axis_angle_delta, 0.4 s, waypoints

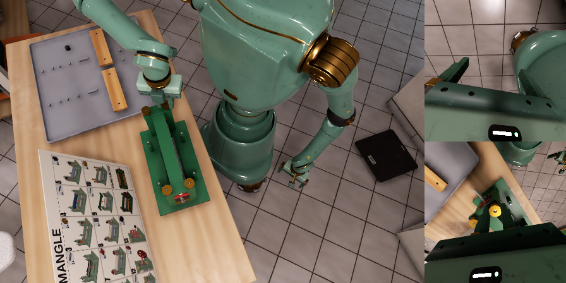R 379 -76 1038, -1 -1 -100, -55 84 0, 24. L 75 344 423, 1 0 -100, 0 -100 0, 110. Base. Camera 645 315 1765, -32 -26 -91, -64 77 1

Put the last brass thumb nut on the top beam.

right position: 0.0 -0.1 -0.1; rotation: -0.01 0.00 -1.00 54.5; gripper: 0.0
left position: 0.0 0.0 0.0
base: 0.0 0.0 0.0
